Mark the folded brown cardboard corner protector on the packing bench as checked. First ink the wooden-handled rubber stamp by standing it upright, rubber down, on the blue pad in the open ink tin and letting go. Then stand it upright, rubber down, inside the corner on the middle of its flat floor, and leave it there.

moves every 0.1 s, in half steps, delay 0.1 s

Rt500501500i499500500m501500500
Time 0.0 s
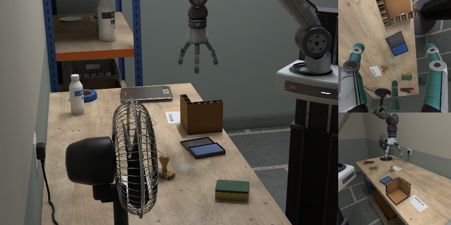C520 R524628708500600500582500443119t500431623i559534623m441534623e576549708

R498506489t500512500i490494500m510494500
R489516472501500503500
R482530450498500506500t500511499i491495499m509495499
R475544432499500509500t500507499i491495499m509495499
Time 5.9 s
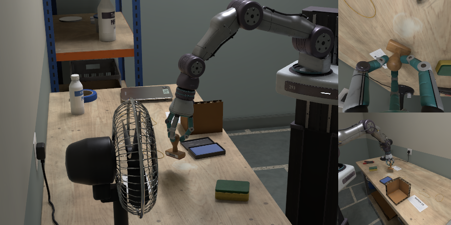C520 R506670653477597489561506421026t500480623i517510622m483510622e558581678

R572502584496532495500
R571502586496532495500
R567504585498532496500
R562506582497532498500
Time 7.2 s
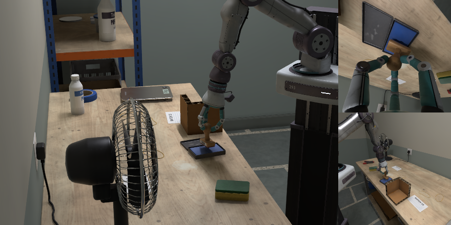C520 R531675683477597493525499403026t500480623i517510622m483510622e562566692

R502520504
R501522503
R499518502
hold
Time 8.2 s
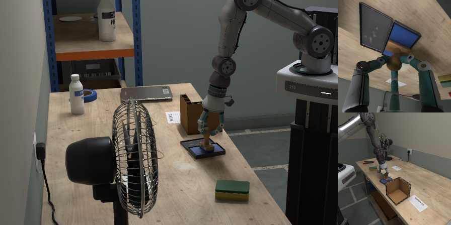C520 R530679684476597493525499403026t500480622i517510622m483510622e560569692

Rt500495500i504502500m496502500
Rt500482500i515508500m485509500
Rt500485501i513508501m486508501
Rm490506501
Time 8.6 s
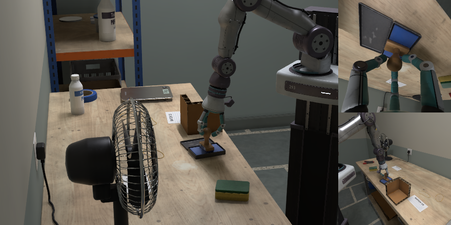C520 R531680684477597493525499403039t500473622i522513623m478513623e559569692

hold
hold
hold
R500498500502500494500
R498498499503500488500
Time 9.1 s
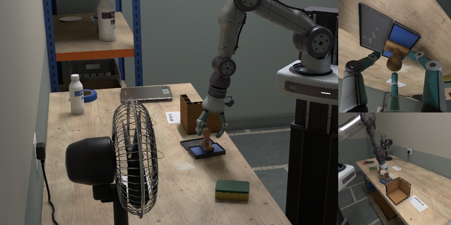C520 R531680684477597493525499403061t500462623i532519623m468519624e559569692

R497498498506500480500
R498500499506500475500
R498498499506500475500
R498498499506500480500
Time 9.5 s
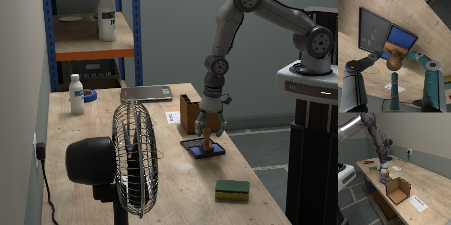C520 R531679683489599497525500403061t500462623i532519623m468519624e559570692

R500498500503500488500
R502500501502500494500
hold
hold
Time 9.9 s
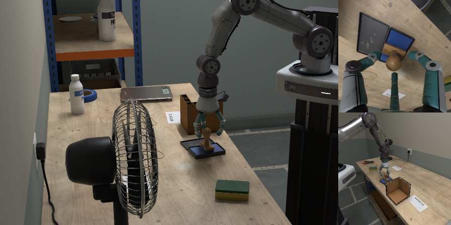C520 R531679683500600500525500403061t500462623i532519623m468519624e558572691

Rt500506500i495497500m506497500
Rt500512500i489494500m511494500
Rt500512500m511494500
Rt500513500i489494500m511493500
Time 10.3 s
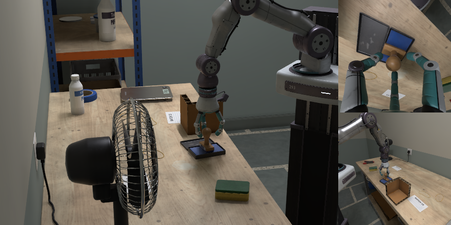C520 R531679683500600500525500403047t500470623i526515623m474515624e558572691

Rt500503499i497499499m503498499
Rt500506498i493496497m508496497
Rt500505500i495497500m504497500
Rt500503501i497498501
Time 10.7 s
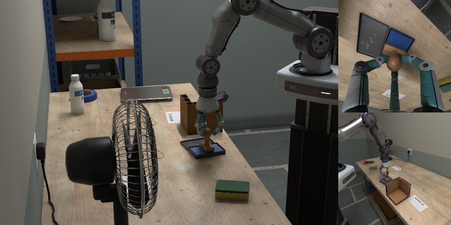C520 R531679683500600500525500403029t500478622i519511622m482510622e558572691

R500496500t500499500i501500500m501500500
R500484500t500503498i496498498m506497497
R502464501t500507496i492495495m510494494
R500436507
